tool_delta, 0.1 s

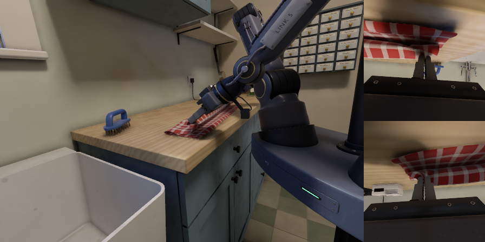R 309 124 1019, -65 66 37, -49 0 -87, 3. L 27 124 541, -68 62 40, -51 0 -86, 3. Camera 1095, -2 23 97, 100 8 0

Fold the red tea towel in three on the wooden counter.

R518499498500500500503 L517500499499500499502
